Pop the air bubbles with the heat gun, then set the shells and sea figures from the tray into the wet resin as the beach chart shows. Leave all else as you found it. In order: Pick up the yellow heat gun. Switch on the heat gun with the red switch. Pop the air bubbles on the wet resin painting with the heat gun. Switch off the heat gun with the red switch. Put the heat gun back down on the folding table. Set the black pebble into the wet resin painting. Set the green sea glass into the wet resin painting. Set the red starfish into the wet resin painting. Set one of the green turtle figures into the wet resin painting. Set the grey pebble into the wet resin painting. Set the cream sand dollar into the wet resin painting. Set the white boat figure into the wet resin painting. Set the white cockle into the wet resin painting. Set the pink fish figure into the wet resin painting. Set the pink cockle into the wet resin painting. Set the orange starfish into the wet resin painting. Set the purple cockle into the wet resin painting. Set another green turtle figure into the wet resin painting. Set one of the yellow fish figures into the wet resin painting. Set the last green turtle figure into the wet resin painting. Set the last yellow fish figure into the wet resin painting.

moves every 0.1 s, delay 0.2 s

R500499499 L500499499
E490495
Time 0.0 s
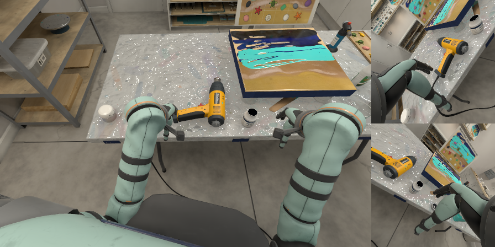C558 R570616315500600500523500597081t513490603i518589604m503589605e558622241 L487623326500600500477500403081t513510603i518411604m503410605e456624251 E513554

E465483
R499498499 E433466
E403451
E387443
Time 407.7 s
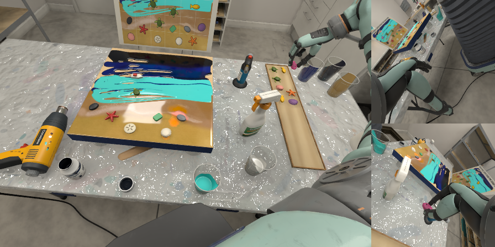C556 R592589371500600500402500521006t513525604i513550606m506538556e612568301 L359627227505600495434500425081t513516600i518405601m503405602e388573161 E475550

R464497506500506501500
R463497504501506501500
R463498503501506501500
R464500503500506501500e488510508
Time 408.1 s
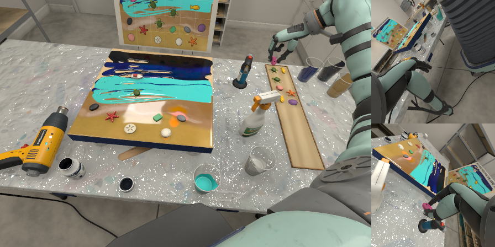C556 R574589375500600500405500531006t513525604i513550606m506538556e607572305 L359627227505600495434500425081t513516600i518405601m503405602e388574161 E475550

R465501502500506501500
R465502500500507501500
R465501499501507500500
R464500498501507500500
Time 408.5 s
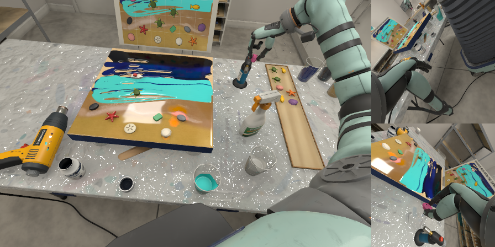C556 R558589377500600500409500541006t513525604i513550606m506538556e602575308 L359627227506600495434500425081t513516600i518405601m503405602e388573161 E475550

R463499499500507501500e484507509
R463500500500506501500
R464501500501506501500
R464501500500507501500
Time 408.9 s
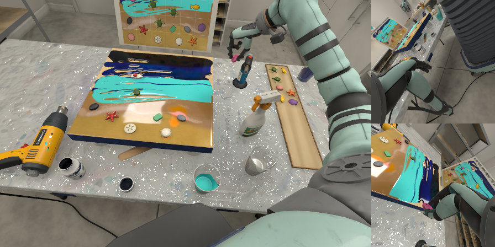C556 R544589377500600500413500549006t513525604i513550606m506538556e598577311 L359627227505600495434500425081t513516600i518405601m503405602e388573161 E475550

R464501499500507500500
R465501497501507500500e479506510
R465502497501508501500
R465504497500508501500
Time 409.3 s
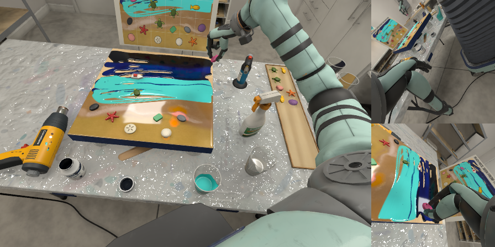C556 R527591377500600500419500558006t513525604i513550606m506538556e590578316 L359627227506600495434500425081t513516600i518405601m503405602e388574161 E475550

R465506496500508501500
R465506496501508500500
R466506496501507500500
R467506497500507501500
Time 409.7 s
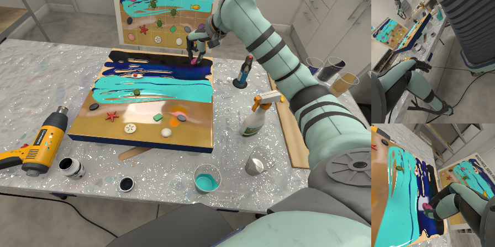C556 R509593376500600500427500569006t513525604i513550606m506538556e578580321 L359627227506600495434500425081t513516600i518405601m503405602e388573161 E475550

R466506497500508501500e470507504
R466506496500508500500
R465506496501508500500
R465506495501508501500
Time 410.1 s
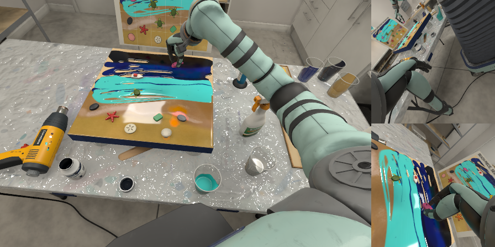C556 R495596375500600500435500576006t513525604i513550606m506538556e568582323 L359627227506600495434500425081t513516600i518405601m503405602e388573161 E475550

R465507495501508501500
R466509496500509500500t501506499
R468509496500509500500
R467508497501509500500
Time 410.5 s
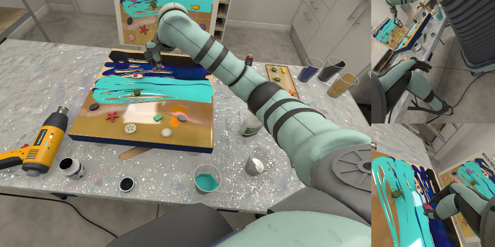C556 R479600374500600501445499583006t513525604i513550606m506538556e554583324 L359627227506600495434500425081t513516600i518405601m503405602e388574161 E475550

R466508497501509501500
R467510496501509501500
R467511498500509500500
R468512500500509500500
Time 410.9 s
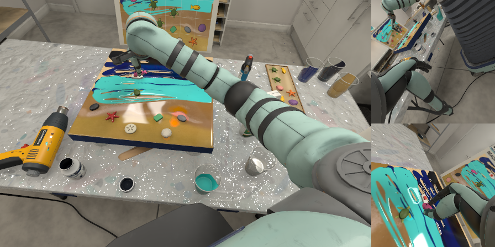C556 R463605373500600501457500590005t514526605i513550606m506538556e539582323 L360627227506600495434500425081t513516600i518405601m503405602e388574161 E475550

R468513499501508500500
R469514499501508501500
R474514499501508501500
R480513499501506501500
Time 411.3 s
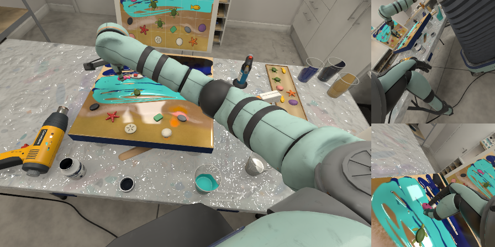C556 R446612372501600500471500596005t514526605i513550606m506538556e518577318 L360627227506600495434500425081t513516600i518405601m503405602e389573161 E475550

R488511499500503500500t499504499i500495498
R496508499500502500500i500496499
R504495499500499501500t499501501i500498501m500499507
Rt499501501
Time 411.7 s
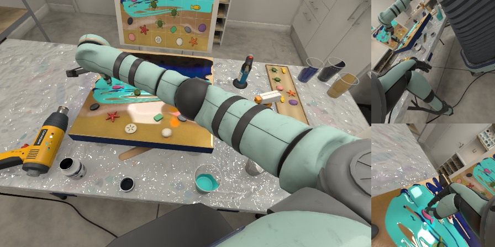C556 R438618372501600500479500598000t514531603i514543604m506538556e509573314 L360627227506600495434500425081t513516600i518405601m503405602e389573161 E475550

Rt499502501
Rt500504500
Rt500505500
Rt500501499i500498499
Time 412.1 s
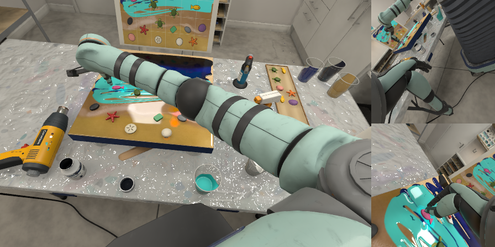C556 R439616372500600500478500598000t513532605i514543605m506536563e511574315 L360627227506600495434500425081t513516600i518405601m503405602e388573161 E475550

R503499499501501500500t500496500i500503501
R504499499501502500500t500489500i499512501
R505500498500502500500t500488500i498518501
R505501497500503500500t500490500i498516500
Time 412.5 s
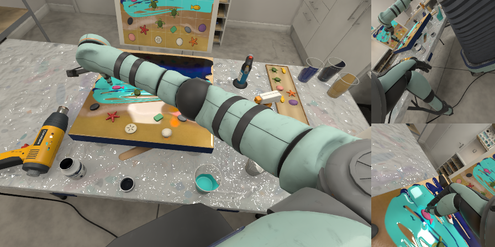C556 R439616372501600501478499598000t512532605i514542605m506536563e511574315 L360627227506600495434500425081t513516600i518405601m503405602e389573161 E475550

R505501498501503500500i499508498
R505501498501503500500
R505501498501503500500i500501499
R504502498501502500500
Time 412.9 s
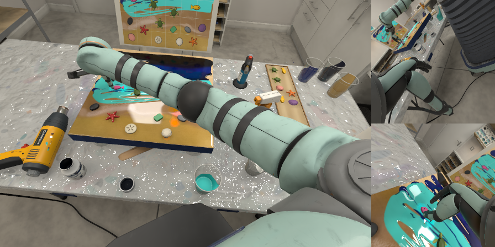C556 R441617371501600502482498598015t512520605i512559606m506537563e512576315 L360627227506600495434500425081t513516600i518405601m503405602e389573161 E475550

R503503499
R503503499500501500500
R503503498
R502503499
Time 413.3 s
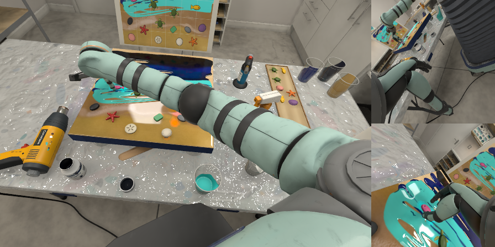C556 R442619371501600503486497599016t512519605i512560605m506537563e513577314 L360627227506600495434500425081t513516600i518405601m503405602e389573161 E475550

R501502499
R501502499
hold
R501500499
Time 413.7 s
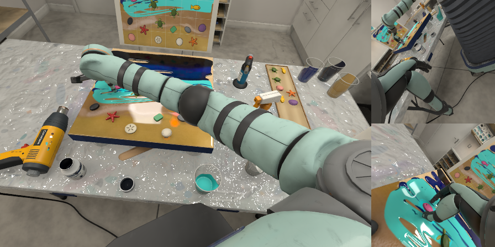C556 R442621371501600503486497599016t512519605i512560605m506537563e513578314 L360627227506600495434500425081t513516600i518405601m503405602e389573161 E475550

hold
hold
R502498499
hold
